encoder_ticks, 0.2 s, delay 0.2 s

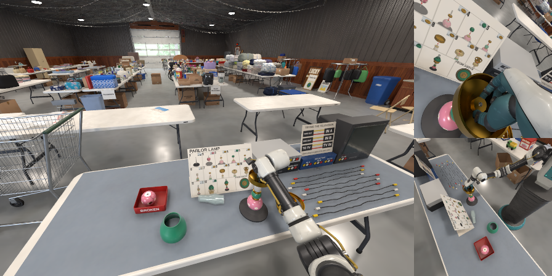R joints 25 39 85 23 -76 23, 529 -526 972, 0 0 -100, 88 -47 0, 12, tips 15 28 124, 15 65 125, 7 44 71, -10 40 63, -21 39 57. Torso joints 399. Base. Camera 81 -42 1530, 81 -35 -47, -40 -92 0
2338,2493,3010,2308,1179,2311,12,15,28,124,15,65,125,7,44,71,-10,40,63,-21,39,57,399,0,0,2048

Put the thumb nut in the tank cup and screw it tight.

2393,2398,2957,2064,1083,2555,0,17,51,117,18,44,118,7,44,66,-10,40,59,-21,40,53,399,0,0,2048
